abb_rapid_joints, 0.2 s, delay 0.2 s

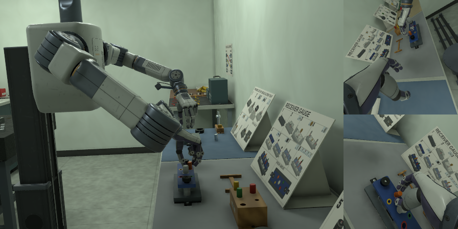R joints 53 22 -93 114 16 -76 71, 414 47 85, 2 -1 -100, 89 45 2, 24, tips 15 28 124, 24 67 125, 7 67 125, -10 41 61, -22 40 55. L joints 77 89 -101 107 119 -46 -66, 410 387 163, 0 0 -100, -43 90 0, 68, tips 15 -5 124, 23 -88 125, 6 -88 125, -10 -40 65, -22 -39 59. Torso joints 840. Base. Camera 394 -1227 475, -3 99 -16, 100 2 -5
T_ROB_R: MoveAbsJ [53.2,21.8,-93.1,114.1,15.9,-76.0,71.1], vmax, fine, tool0;
T_ROB_R: g_MoveTo 24.3;
T_ROB_R: Set_thumb [15.0,27.6,124.2];
T_ROB_R: Set_index [24.1,66.6,125.1];
T_ROB_R: Set_middle [6.7,67.1,125.3];
T_ROB_R: Set_ring [-9.9,40.6,60.7];
T_ROB_R: Set_little [-21.7,40.1,55.0];
T_ROB_L: MoveAbsJ [77.4,89.3,-100.7,106.8,119.1,-46.1,-66.5], vmax, fine, tool0;
T_ROB_L: g_MoveTo 68.1;
T_ROB_L: Set_thumb [15.1,-5.1,124.2];
T_ROB_L: Set_index [23.4,-88.2,125.5];
T_ROB_L: Set_middle [6.2,-88.3,125.1];
T_ROB_L: Set_ring [-9.8,-39.8,65.5];
T_ROB_L: Set_little [-21.5,-39.2,59.5];
Set_torso [839.7];
Set_base [0.0,0.0,0.0];

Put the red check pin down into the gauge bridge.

T_ROB_R: MoveAbsJ [57.4,27.4,-89.3,118.0,22.8,-76.0,68.1], vmax, fine, tool0;
T_ROB_R: g_MoveTo 32.3;
T_ROB_R: Set_thumb [15.0,23.7,124.3];
T_ROB_R: Set_index [24.1,69.7,125.1];
T_ROB_R: Set_middle [6.7,70.8,125.1];
T_ROB_R: Set_ring [-9.9,40.0,65.1];
T_ROB_R: Set_little [-21.6,38.8,58.3];
T_ROB_L: MoveAbsJ [77.5,89.2,-100.7,107.0,118.9,-46.1,-66.1], vmax, fine, tool0;
T_ROB_L: g_MoveTo 67.7;
T_ROB_L: Set_thumb [15.0,-5.4,124.3];
T_ROB_L: Set_index [23.3,-88.1,125.5];
T_ROB_L: Set_middle [6.5,-88.8,125.0];
T_ROB_L: Set_ring [-9.9,-39.6,65.3];
T_ROB_L: Set_little [-21.0,-39.3,58.8];
